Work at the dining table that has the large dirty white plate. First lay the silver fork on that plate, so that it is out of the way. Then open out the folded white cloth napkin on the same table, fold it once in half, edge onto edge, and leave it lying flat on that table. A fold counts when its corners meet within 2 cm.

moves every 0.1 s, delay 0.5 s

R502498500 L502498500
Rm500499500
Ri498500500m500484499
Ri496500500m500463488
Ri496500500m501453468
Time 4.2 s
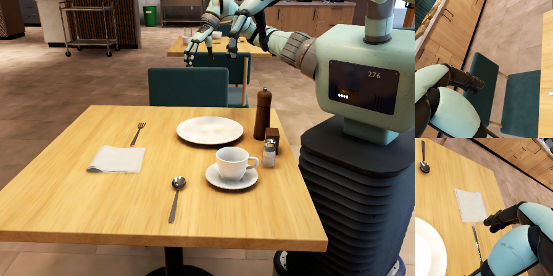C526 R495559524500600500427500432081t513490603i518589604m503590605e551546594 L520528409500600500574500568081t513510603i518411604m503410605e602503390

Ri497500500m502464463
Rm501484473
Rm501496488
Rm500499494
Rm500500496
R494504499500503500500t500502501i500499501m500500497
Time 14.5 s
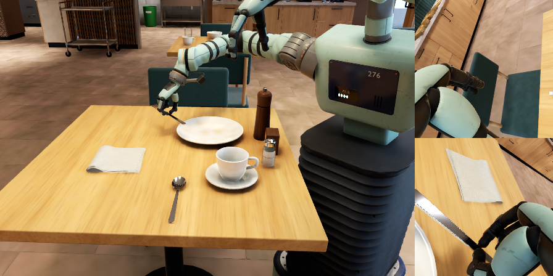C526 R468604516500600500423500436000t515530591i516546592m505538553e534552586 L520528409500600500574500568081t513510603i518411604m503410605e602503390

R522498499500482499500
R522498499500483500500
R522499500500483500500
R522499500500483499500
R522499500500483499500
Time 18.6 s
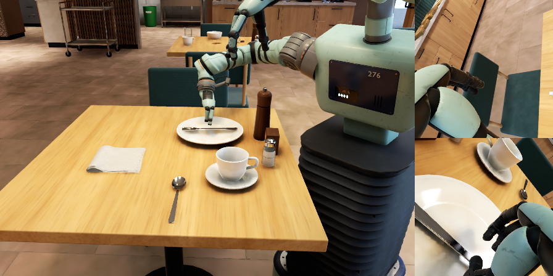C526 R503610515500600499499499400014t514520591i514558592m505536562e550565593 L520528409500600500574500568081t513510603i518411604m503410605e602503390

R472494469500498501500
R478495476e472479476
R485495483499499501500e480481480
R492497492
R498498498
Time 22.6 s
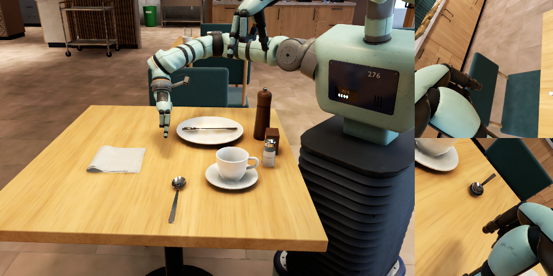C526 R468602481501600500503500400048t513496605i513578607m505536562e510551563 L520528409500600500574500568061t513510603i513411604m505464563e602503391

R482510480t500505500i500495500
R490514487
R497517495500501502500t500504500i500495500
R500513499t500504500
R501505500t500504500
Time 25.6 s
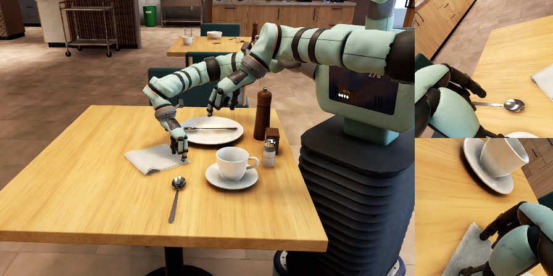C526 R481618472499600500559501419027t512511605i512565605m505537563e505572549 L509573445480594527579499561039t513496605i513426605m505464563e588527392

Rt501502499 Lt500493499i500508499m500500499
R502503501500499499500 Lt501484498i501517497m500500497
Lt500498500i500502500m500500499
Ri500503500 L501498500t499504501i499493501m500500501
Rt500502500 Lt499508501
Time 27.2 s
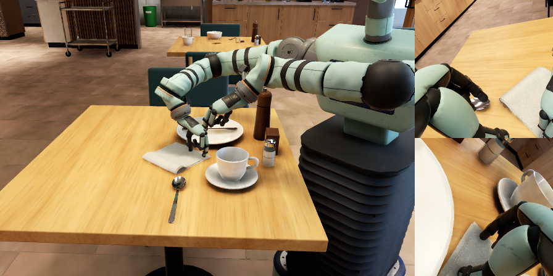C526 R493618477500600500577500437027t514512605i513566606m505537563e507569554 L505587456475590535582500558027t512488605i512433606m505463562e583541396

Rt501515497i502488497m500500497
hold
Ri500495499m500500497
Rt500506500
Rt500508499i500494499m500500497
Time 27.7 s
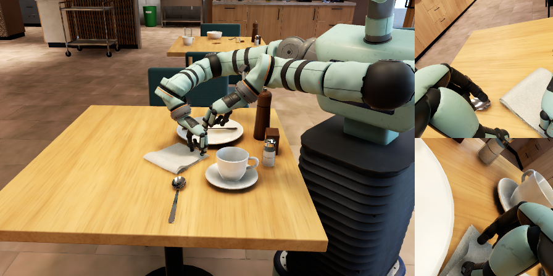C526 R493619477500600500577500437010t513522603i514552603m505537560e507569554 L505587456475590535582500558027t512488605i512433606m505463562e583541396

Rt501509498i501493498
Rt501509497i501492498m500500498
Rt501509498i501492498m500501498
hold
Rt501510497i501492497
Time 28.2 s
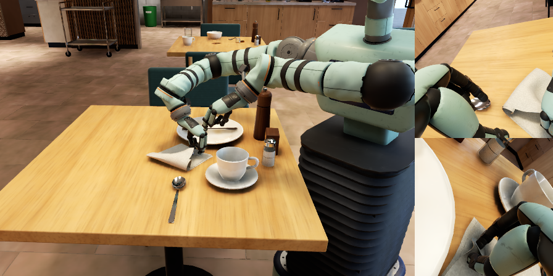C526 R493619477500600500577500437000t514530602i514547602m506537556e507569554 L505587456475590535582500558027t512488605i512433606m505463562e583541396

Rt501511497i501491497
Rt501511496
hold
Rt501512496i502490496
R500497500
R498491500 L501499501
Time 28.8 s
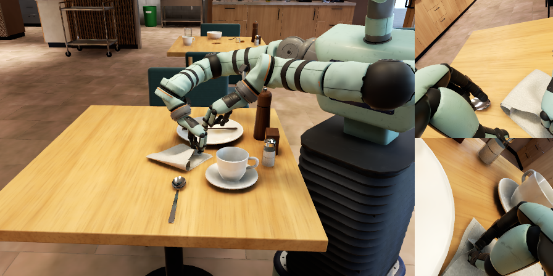C526 R493619477500600500577500437000t513532603i514545603m506538553e507569554 L505587456475590535582500558027t512488605i512433606m505463562e583541396

R493485501 L498505505500499500500
R489480501 L496512509
R484479502500502500500i501489496 L493518514500499500500
R479480502500503500500 L491523517500498501500
R474485502500505500500t501512496 L490526518
R472490501500508500500t501513495 L490527517500499500500
R476493501500508501500i502489495 L491526514500499500500
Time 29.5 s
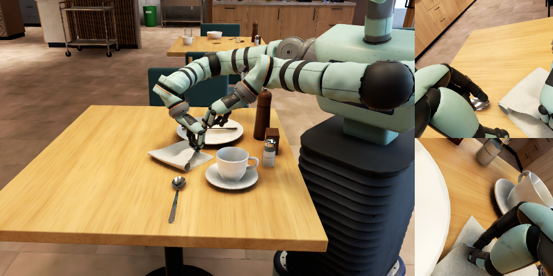C526 R491615477500600500578500437000t514533603i515545603m506538553e506566553 L504589457475590535581500559027t512488605i512433606m505463562e581543398

R481495501500506501500 L493524510500499501500
R489496500500504501500 L495520507
L497517505
L499510502
L501502501
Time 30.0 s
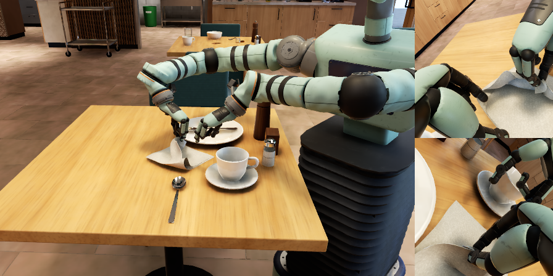C526 R478607478501600500572499431000t513532603i514545604m506538553e504564550 L499602465474590535580500560027t512488605i512433606m505463562e577551408

hold
hold
hold
hold
hold
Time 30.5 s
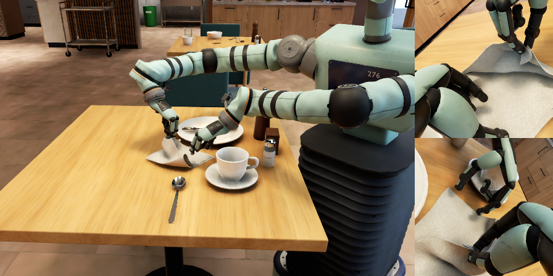C526 R473606478500600499568500426000t513532603i514545604m506538553e503563548 L495613469473590534579500561027t512488605i512433606m505463562e576558415

R502499500
hold
hold
hold
hold
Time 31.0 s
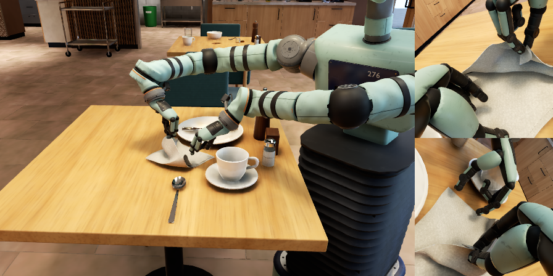C526 R473606478500600499568500426000t513532603i514545604m506538553e503563548 L495613469473590534579500561027t512488605i512433606m505463562e576558415

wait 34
Le502511500
L502499500e503519500
L502504500498501498500e501510504
L501508500495502496500e498501510
L501509500494503496500e498502512
L502509500495502497500e500508509
L502508500e501511507
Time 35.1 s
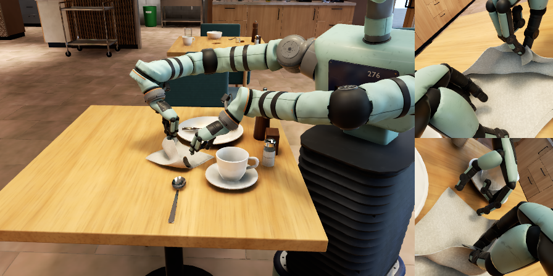C526 R473607478500600499568500426000t512533603i514545604m506538553e503564548 L495613469473590534579500561027t512488605i512433606m505463562e577562415

L502507500e502512505
R501498500 L502504500500500500500e502508503
Lt500497500i500502500
Lt500491499i500509499m500500499
Lt500485498i501515498m500500497
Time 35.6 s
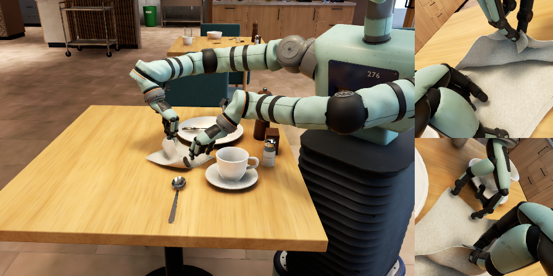C526 R473607478500600499568500426000t512533603i514545604m506538553e503564548 L495617469480594529581500558027t512488605i512433606m505463562e577563418

Lt500482497i501517497
Lt500485497i501515497m500500497
Lm500500497
Lt499492498i501510498
Lt499497500i500505500m500500497
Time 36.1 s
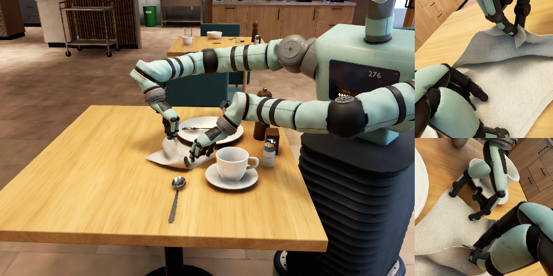C526 R473607478500600500568500426000t512533603i514545604m506538553e503564548 L496619469480594528581500558026t513487604i513434605m505463562e577566419

Lt500494499i501507499
Lt499495499m500500497
Lt500492498i501509497
hold
Lt499494498i500507498m500499499
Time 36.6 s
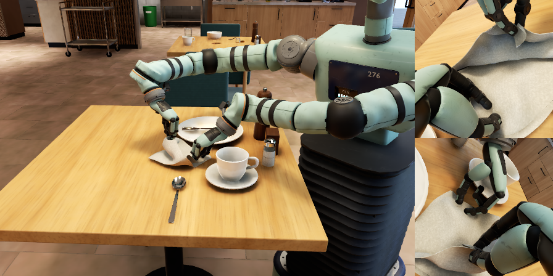C526 R473607478500600499568500426000t512533603i514545604m506538553e503564548 L495619469480594528581500558001t515470602i514449603m505463557e577566419

Lt499494498m500499499
Li501506498
hold
Lt499493498i501507498
hold
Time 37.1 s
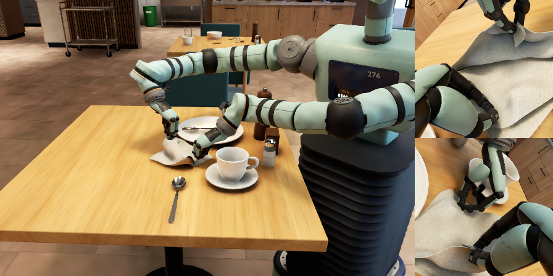C526 R473607478500600499568500426000t512533603i514545604m506538553e503564548 L496619469480594528581500558000t515464601i515456602m505463554e577566419

hold
Lt500492497i502508497
Lt500491497
hold
Ri502488495
Li500509496
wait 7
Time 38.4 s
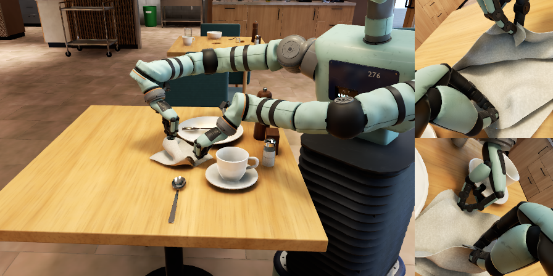C526 R473607478500600499568500426000t512533603i514545604m506538553e503564548 L496619469480594528581500558000t515464602i514456603m505463553e577566419

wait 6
R498493500500502500500 L500493498500500501500e498492499
R495488500500505500500 L499484497e496481497
R493485500500507500500 L499476496500500502500t500491496e496475496
R491482500500508500500 L499472495500500503500e497473495
R487478499499510501500 L496469490500500505500e498470494
R483474498498512502500 L492467486500500506500i502510496e500473492
R479470497497514503500 L489464483500500507500t499502502i500498502m500501510e502479489
R476468496496516503500 L488462480500500508500i500499502e503484487
R475466495496517503500 L487460479500500508500t499500502i500501502e503485488
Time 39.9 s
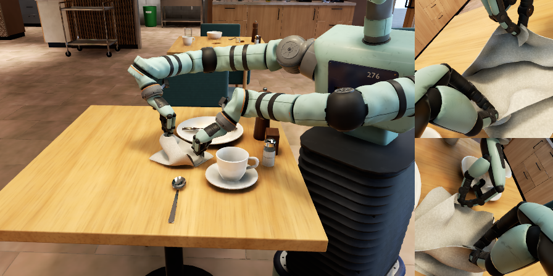C526 R470603478500600500563500422000t512533603i514545604m506538553e502562548 L495614468478593528581502558000t514464602i514456603m505463553e576559417

R475465495496517503500 L487460479500500508500t499497501i500504500e504486489
R476467495495517504500 L487463480500500509500t500495499i501505498m500499500e504489490
R485478497497511503500 L492475487500500507500t501488495i502513495m500500498
R496492499 Lt501489496i502511496m500500497
R500498500500501501500 L501498499t500495498i500506498
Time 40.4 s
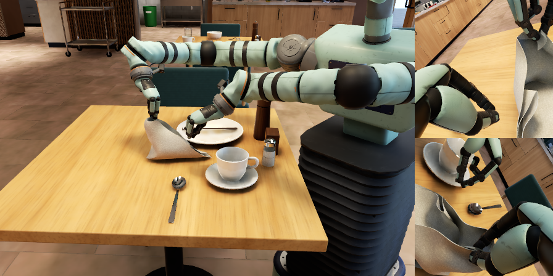C526 R459589476497600496542497409000t512533603i514545604m506538553e501556547 L489595460467590528581511558000t514466604i514454605m506464560e577545411

Li500505499m500500497
Lt500496498m500500497
L502498500
Li501505498
hold
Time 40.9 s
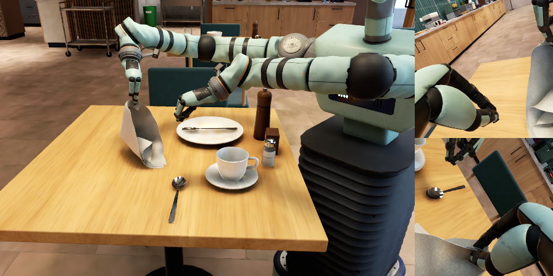C526 R449576474492599491521493403000t512533603i514545604m506538553e500552544 L483581452457586528579521558000t513464604i515456606m506463561e578540406

Li501504499
Lt501496499
hold
hold
hold
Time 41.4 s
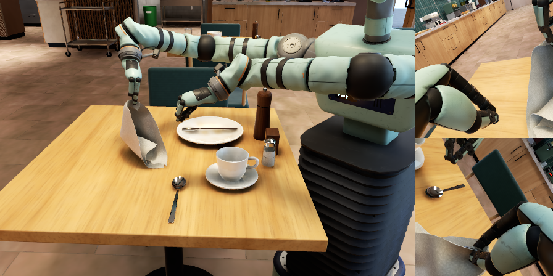C526 R449576474491599492521494402000t512533603i514545604m506538553e500551544 L483581452457586528579521558000t512465604i514456606m506463557e578540406

Li500503499
Lt500496498
R504490499 L505496498503499502500t500497498i500501499m500500501
R506480498 L510492495506498505500t500499499i500499500m500500503
R509469496 L515489492509497507500t500506500i499492501m500500505
R512460495 L517488491512496509500t500508500i499489501
R512456495 L517488491513496509500t500506500i499491501
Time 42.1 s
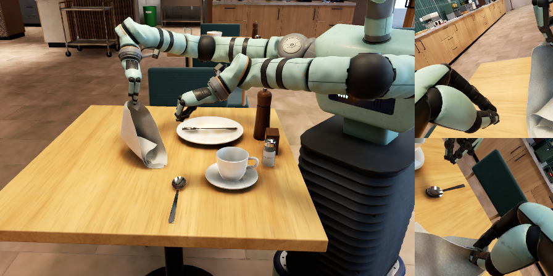C526 R449577474491599492521494402000t512533603i514545604m506538553e500552544 L483581452457586528579521558000t513466604i514457606m506463557e578540406

R512455495 L517488491512496509500i499492500
R512457495499501501500 L515489493511496508500t500502500i499494499
R511459495 L513491494510496507500t501507500i499487500e509521485
R510460495499501502500 L509493496507498505500t500512500i499486498e506520491
R509463495499502503500 L504496498t500515500i500485499
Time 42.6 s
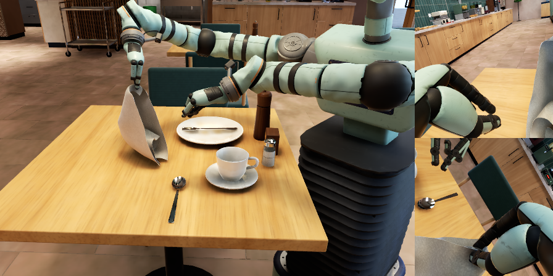C526 R452562472491599492521494402000t512533603i514545604m506538553e500546543 L489576449445575538573520565001t512472604i514453606m506464562e582541397

R509464496498502503500 Lt500510500
R509464496498502503500 Li500495500
R509464495498502503500
R509464494498502504500
R508467495498502504500
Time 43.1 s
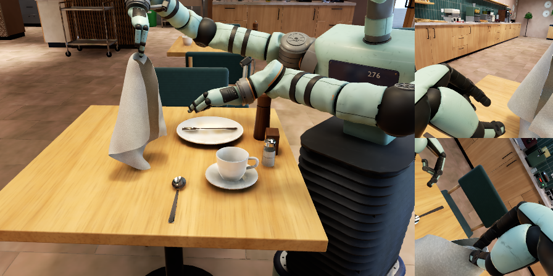C526 R457540470488599491519493402000t512533603i514545604m506538553e499537539 L494571446435561546567517573018t512481604i513439606m506463562e587550387

R508472496498502503500
R506481498
hold
hold
hold
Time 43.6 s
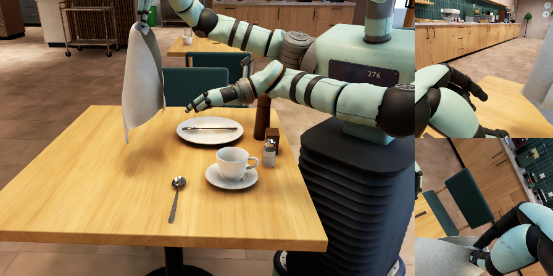C526 R461521467482598488516491402000t512533603i514545604m506538553e500529534 L494572446435561546567517573029t512489604i513432606m506463562e588550387

hold
hold
hold
hold
hold
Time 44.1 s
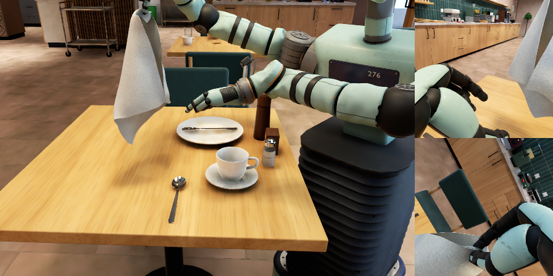C526 R462515466480597487515490402000t512533603i514545604m506538553e500526531 L494572446435561546567517573029t512489604i513432606m506463562e588550387

hold
hold
hold
hold
hold
